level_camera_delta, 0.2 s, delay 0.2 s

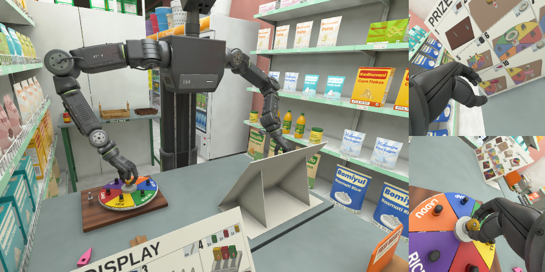R -293 453 741, 0 100 0, 99 0 -13, 22, tips 11 22 104, 20 57 105, 5 55 105, -8 35 48, -18 35 44. L 384 418 908, 0 100 0, -71 0 70, 31, tips 13 -17 105, 20 -61 106, 6 -61 106, -9 -34 56, -18 -33 50. Base. Camera 540, 1 32 95, 100 -3 0

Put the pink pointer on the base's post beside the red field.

R500500501500500500484t503508498i499496499m500496499r500501498l500500499 L500500500500500500499t501500500m500500500r500500500l500500500 B500500500
